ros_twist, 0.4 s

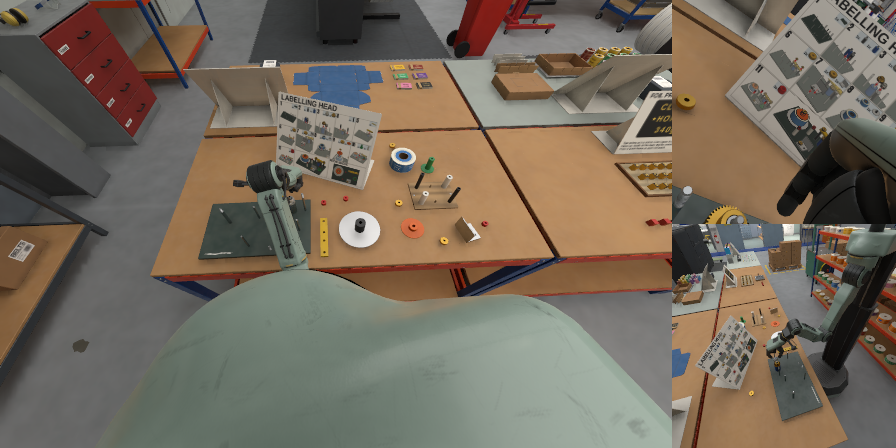R 615 -102 120, 0 0 -100, 80 -61 0, 18, tips 19 30 148, 20 83 150, 8 52 84, -13 49 76. Base. Head -26 59. Camera 90 -30 763, 45 -23 -86, -45 -89 0

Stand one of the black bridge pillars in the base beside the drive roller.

twist: {linear: {x: 0.000, y: 0.000, z: 0.020}, angular: {x: 0.00, y: 0.00, z: 0.00}}
gripper: {position: 0.019}
thumb: {thumb_x: 0.000, thumb_y: 0.000, thumb_z: 0.000}
index: {index_x: 0.000, index_y: 0.000, index_z: 0.000}
middle: {middle_x: 0.000, middle_y: -0.001, middle_z: 0.006}
ring: {ring_x: 0.000, ring_y: -0.001, ring_z: 0.005}
cmd_vel: {linear: {x: 0.000, y: 0.000}, angular: {z: 0.000}}
head: {pan: 0.00, tilt: 0.00}
